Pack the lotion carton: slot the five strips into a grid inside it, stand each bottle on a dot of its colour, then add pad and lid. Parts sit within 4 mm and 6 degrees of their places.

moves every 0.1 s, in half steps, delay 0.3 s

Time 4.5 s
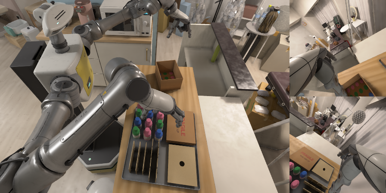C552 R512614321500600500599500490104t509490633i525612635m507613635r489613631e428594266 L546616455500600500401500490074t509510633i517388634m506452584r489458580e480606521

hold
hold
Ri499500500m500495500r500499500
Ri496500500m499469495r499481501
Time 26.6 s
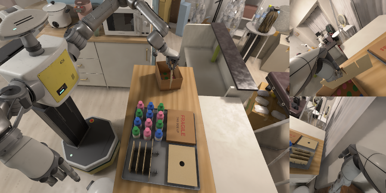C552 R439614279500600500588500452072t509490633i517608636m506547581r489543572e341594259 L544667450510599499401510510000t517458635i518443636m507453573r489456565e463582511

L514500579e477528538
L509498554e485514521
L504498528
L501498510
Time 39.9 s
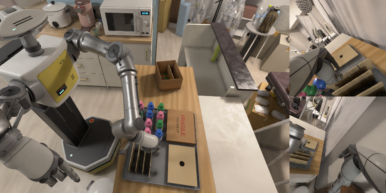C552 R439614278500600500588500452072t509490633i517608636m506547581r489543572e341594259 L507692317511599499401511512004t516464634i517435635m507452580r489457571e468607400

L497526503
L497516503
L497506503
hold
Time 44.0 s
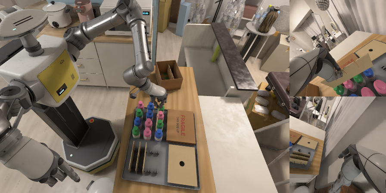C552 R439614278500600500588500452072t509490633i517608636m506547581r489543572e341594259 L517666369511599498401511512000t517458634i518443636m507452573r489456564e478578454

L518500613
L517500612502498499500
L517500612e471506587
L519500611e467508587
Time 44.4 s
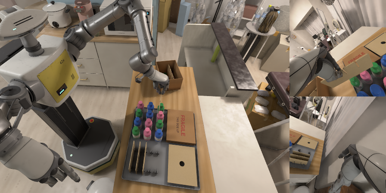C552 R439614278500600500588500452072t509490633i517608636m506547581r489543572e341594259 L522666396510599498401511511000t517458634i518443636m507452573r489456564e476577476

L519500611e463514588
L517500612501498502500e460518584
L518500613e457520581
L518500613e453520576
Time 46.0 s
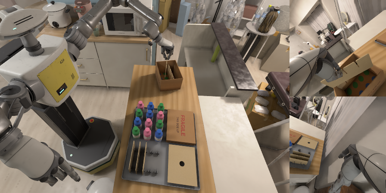C552 R439614279500600500588500452072t509490633i517608636m506547581r489543572e341594259 L537668473510600499401510509000t517458634i518443636m507452573r489456564e446589531

L498500501500498500500
L498506499498494501500
L496516499498492499500
L494528502498494499500
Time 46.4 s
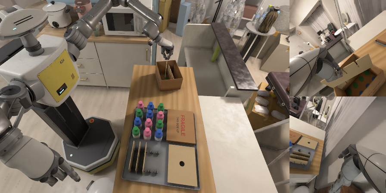C552 R439614279500600500588500452072t509490633i517608636m506547581r489543572e341594259 L537668473511599499401511509000t517458634i518443636m507452572r489456564e446589532

L494540502500490500500
L494548500500480500500
L495552497500474500500
L496552499500472500500e541504468
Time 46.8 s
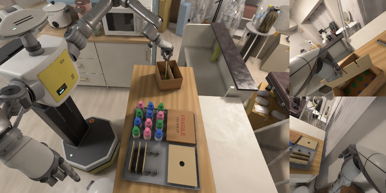C552 R439614279500600500588500452072t509490633i517608636m506547581r489543572e341594259 L536671473511599498401511504000t517458634i518443636m507452572r489456564e447589531

L494542500502476499500e537504469
L496526499502484499500e527504478
L496514501e516504485
L496504501500498500500
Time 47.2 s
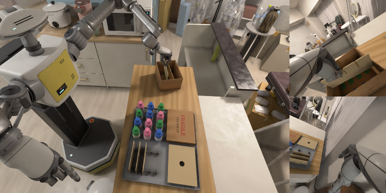C552 R439614279500600500588500452072t509490633i517608636m506547581r489543572e341594259 L536683473510599499401510487000t517458634i518443636m507452572r489456564e454591526

L496500501
hold
Lt502494498
Lt502494498
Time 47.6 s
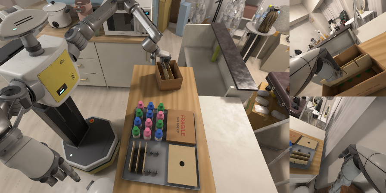C552 R439614279500600500588500452072t509490633i517608636m506547581r489543572e341594259 L535687473511599501403511480000t517458634i518443636m507452572r489456564e457591523

Lt502494498
L498498499t502494498
Lt502494498
Lt502494498
Lt502494499
Lt502494499
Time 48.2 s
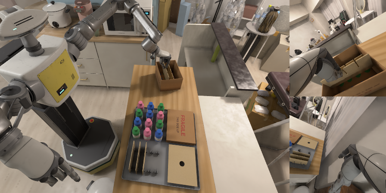C552 R439614279500600500588500452072t509490633i517608636m506547581r489543572e341594259 L535687473510599501403510480000t517458634i518443636m507452572r489456564e457591523

L498500501t502494498
L498508501t502494498
L498520501t502494498
L499536502t502494498
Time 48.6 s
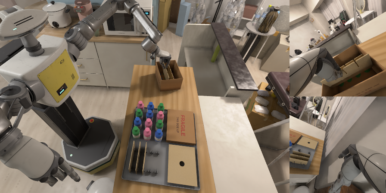C552 R439614279500600500588500452072t509490633i517608636m506547581r489543572e341594259 L535687473510599501403510480000t517458635i518443636m507452572r489456564e457591523

L499546502499500498500t502494498
L499542502t502494498
L496532501t502494498
L496522501t502494499
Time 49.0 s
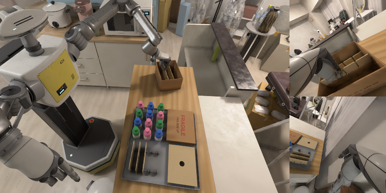C552 R439614279500600500588500452072t509490633i517608636m506547581r489543572e341594259 L535693473510599501403510480000t517458634i518443636m507452572r489456564e459593522

L496512501t502495499i500505499
Lt501498500i500502500
Lt500501500i501500500
Li500499500
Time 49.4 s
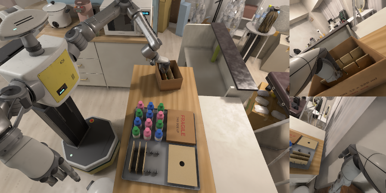C552 R439614279500600500588500452072t509490633i517608636m506547581r489543572e341594259 L535700473511599500403511480000t517458634i518443636m507452572r489456564e462597521

Lt500501500i500499500
Lt500501500
Lt500503500i500497500
hold
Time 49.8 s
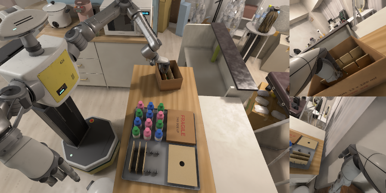C552 R439614279500600500588500452072t509490633i517608636m506547581r489543572e341594259 L535700473511599500403511480000t517459635i518442636m507453572r489456564e462597521

Lm500500501r500500501
Lt500500499i499498500m500500504r500501504
Lt500499500m500501506r500501505
L501498502499500502500i499499499m500500506r500501505
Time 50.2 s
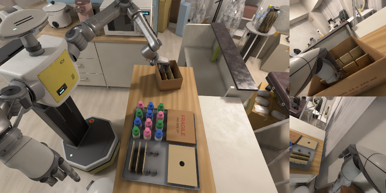C552 R439614279500600500588500452072t509490633i517608636m506547581r489543572e341594259 L535701473511599500403511480000t516462635i518439636m507452572r489456564e462597521

L501498502498500507500m500500503
L498500501497500511500m500500502r500500502
L500498500498500513500
L501498502497500511500
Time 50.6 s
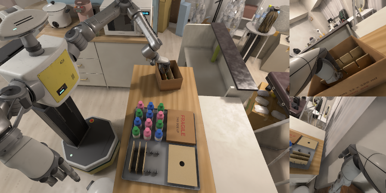C552 R439614279500600500588500452072t509490633i517608636m506547581r489543572e341594259 L535701473510600500403509479000t517461635i517438636m507453579r489457570e462597521

L500498500498500509500
L498498501499500504500e506494492
L498496501
hold
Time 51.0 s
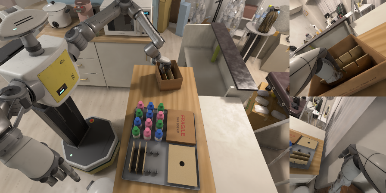C552 R439614279500600500588500452072t509490633i517608636m506547581r489543572e341594259 L535701473501600498402500479000t517461635i517438635m507453580r489457571e463596520

hold
hold
L498494501
L498492501
L496492501
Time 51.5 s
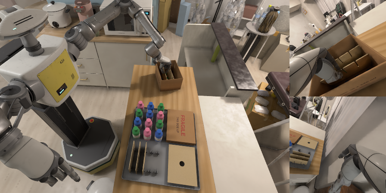C552 R439614279500600500588500452072t509490633i517608636m506547581r489543572e341594259 L535700473500600498402499479000t517461635i517438635m507453580r489457571e463595519

L496492501
L498492501
L498492501
L498492501
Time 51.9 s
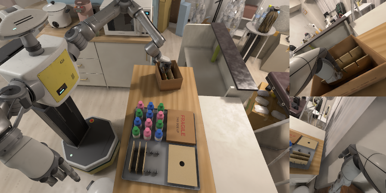C552 R439614279500600500588500452072t509490633i517608636m506547581r489543572e341594259 L535699473500600498402499479000t517461635i517438635m507453580r489457571e463595520

hold
hold
hold
L498484501
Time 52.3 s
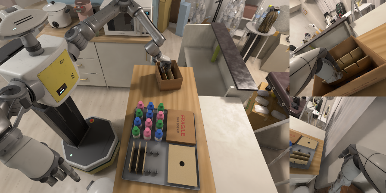C552 R439614279500600500588500452072t509490633i517608636m506547581r489543572e341594259 L535698473500600498402499479000t517461635i517438635m507453580r489457571e462595520

L498466501
L498438501
L496420493t500502500i500498501
L489430462500502500500t500503500i500497501
L481452426500504500500i500497500e516472468
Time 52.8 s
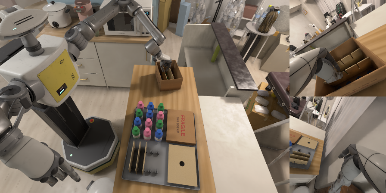C552 R439614279500600500588500452072t509490633i517608636m506547581r489543572e341593259 L535694473500600498402499479000t517461635i517438635m507453580r489457571e461593521

L479476404501506498500e535474446
L476492395501506498500e543482438
L476500393499506498500e547488432
L474500395499508498500e546488427
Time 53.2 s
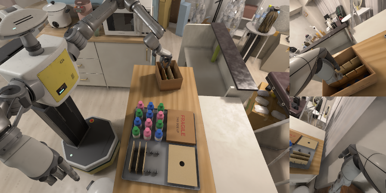C552 R439614279500600500588500452072t509490633i517608636m506547581r489543572e341594259 L533680465500600498402500481003t516463635i517436636m507453580r489457571e458588520

L473500398501508498500
L474498395499506498500
L474500395499506498500
L474500395499506498500e536494409
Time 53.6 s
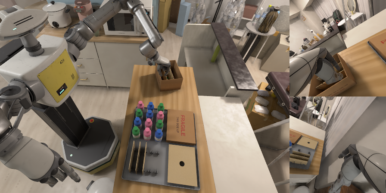C552 R440614278500600500588500452072t509490633i517608636m506547581r489543572e341594259 L529680445502600498401502485004t516464635i517435635m507453580r489457571e467584506

L474500395499508498500
L475498397499508498500
L475500397499506498500
L475500397499506498500
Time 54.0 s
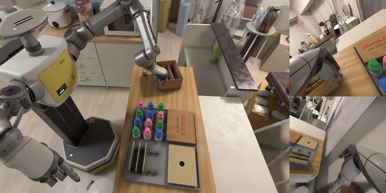C552 R439614278500600500588500452072t509490633i517608636m506547581r489543572e341594259 L522680418504600499401503490004t516464635i517435635m507453580r489457571e476583487

L475500397501508498500e511506401
L475498397499508496500e505506401
L475498397499506496500
L475498399499506498500
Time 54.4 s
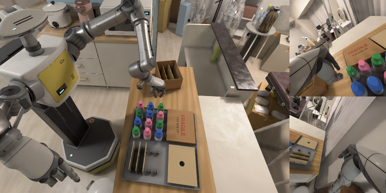C552 R439614278500600500588500452072t509490633i517608636m506547581r489543572e341593259 L517680395505600499400505495004t516464635i517435635m507453580r489457571e480583467

L475500397499506498500
L475500399499506496500
L475498397499508496500
L475498397499508496500
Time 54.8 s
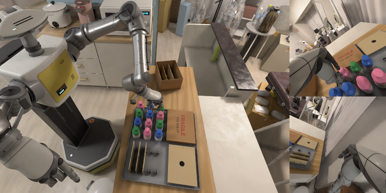C552 R439614278500600500588500452072t509490633i517608636m506547581r489543572e341594259 L512680371506600499400506500004t516464635i517435635m507453580r489457571e481585446

L475498397499508496500
L475500399
L475506399497508497500
L476514403497508497500
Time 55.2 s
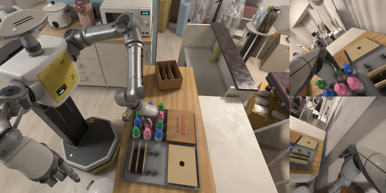C552 R439614278500600500588500452072t509490633i517608636m506547581r489543572e341594259 L507680351508600500400508505004t516464635i517435635m507453580r489457571e477589426

L480532414
L483548432499502498500
L490544457
L496532480
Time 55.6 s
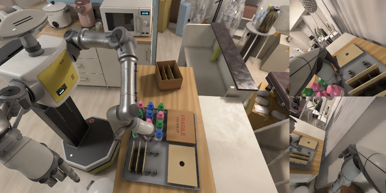C552 R439614278500600500588500452072t509490633i517608636m506547581r489543572e341594259 L501682325509600499401509510004t516464635i517435635m507453580r489457571e471597408

L499514496
hold
L499498504
hold
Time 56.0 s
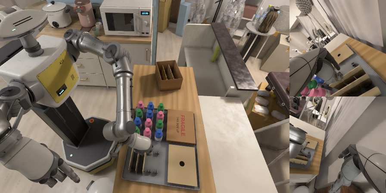C552 R439614278500600500588500452072t509490633i517608636m506547581r489543572e342594259 L498692314510600500401510511004t516464635i517435635m507453580r489457571e466607398

hold
hold
hold
L499496504
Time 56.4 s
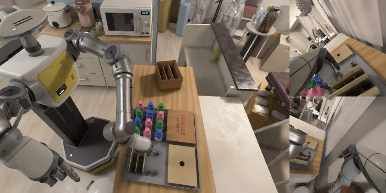C552 R439614278500600500588500452072t509490633i517608636m506547581r489543572e342594259 L499692314510599499401510511004t516464635i517435635m507453580r489457571e466607397

hold
hold
hold
L497504505
L495512505
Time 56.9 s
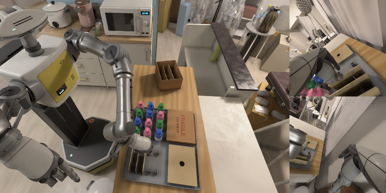C552 R439614278500600500588500452072t509490633i517608636m506547581r489543572e342594259 L499692314510599499401510511004t516464635i517435635m507453580r489457571e466607397

L495524505
L497530505
L497526503
L497518503
hold
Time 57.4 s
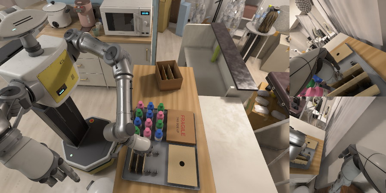C552 R439614278500600500588500452072t509490633i517608636m506547581r489543572e342594259 L498694314510599499401510511004t516464635i517435635m507453580r489457571e466609397

L499500504498500499500
hold
Lt501497500i500501500
Lt501494500i500504500
